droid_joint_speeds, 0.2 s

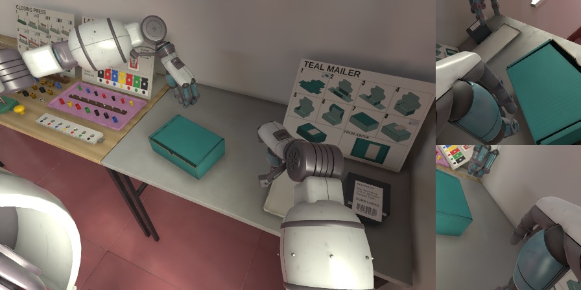R joints 14 49 3 121 66 -55 -22, 601 -322 969, 30 13 -94, 72 62 31, 54, tips 21 6 153, 21 106 155, 8 54 93. L joints 80 30 -67 78 99 -76 -63, 730 36 952, -1 0 -100, 22 98 0, 7, tips 21 -44 153, 30 -72 155, 6 -72 154. Torso joints 523. Base. Camera 110 -414 1548, 59 30 -74, 42 -90 -3

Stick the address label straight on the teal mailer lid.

[-0.70, -0.14, 0.72, 0.10, -0.16, 0.41, -0.03, 0.67, -0.001, 0.036, -0.001, -0.001, -0.034, -0.001, 0.000, 0.000, 0.000, 0.01, 0.01, 0.00, 0.03, -0.01, 0.00, 0.02, 0.94, 0.000, 0.000, 0.000, 0.000, 0.000, 0.000, 0.000, 0.000, 0.000, -0.005, 0.000, 0.000, 0.00]
